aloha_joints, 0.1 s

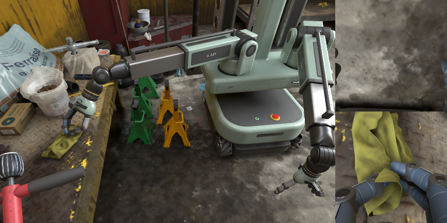R joints 70 92 207 20 -47 36, 385 -896 470, 48 -57 -67, -50 -80 32, 0, tips 0 -5 144, 12 7 145, -12 10 147. L joints -20 72 157 0 -72 110, 566 -18 196, 0 0 -100, 0 -100 0, 126, tips 0 75 145, 12 -74 147, -12 -74 147. Torso joints 106. Camera 916 -546 1024, -73 3 -68, 8 100 -4
[-0.349, 1.262, 0.157, -0.001, -1.262, 1.920, 1.00, 0.000, 0.075, 0.145, 0.012, -0.074, 0.147, -0.012, -0.074, 0.147, 1.217, 1.601, 0.207, 0.355, -0.825, 0.636, 0.00, 0.000, -0.005, 0.144, 0.012, 0.007, 0.145, -0.012, 0.010, 0.147, 0.106]

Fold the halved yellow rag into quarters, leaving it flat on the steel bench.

[-0.349, 1.262, 0.157, 0.000, -1.262, 1.920, 1.00, 0.000, 0.075, 0.145, 0.012, -0.074, 0.147, -0.012, -0.074, 0.147, 1.216, 1.601, 0.207, 0.350, -0.826, 0.639, 0.00, 0.000, -0.002, 0.142, 0.012, 0.002, 0.144, -0.012, 0.009, 0.146, 0.106]
